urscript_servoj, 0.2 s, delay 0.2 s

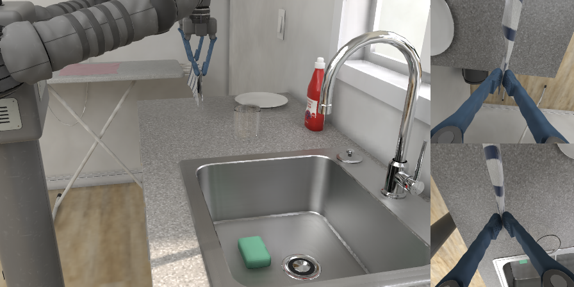R joints 103 -16 -90 45 -118 118 -59, 554 171 1083, 0 0 -100, 99 -15 0, 2. L joints 98 52 -85 77 -134 130 -120, 591 399 1082, 0 0 -100, -99 15 0, 2. Camera 213 -1062 1373, 28 88 -39, 95 -30 0
servoj([1.7942, -0.2872, -1.5732, 0.7920, -2.0651, 2.0585, -1.0255]) # right
rq_move(250) # right
servoj([1.7183, 0.9110, -1.4751, 1.3500, -2.3413, 2.2604, -2.0923]) # left
rq_move(250) # left

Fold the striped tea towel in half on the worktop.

rq_move(255) # right
rq_move(255) # left
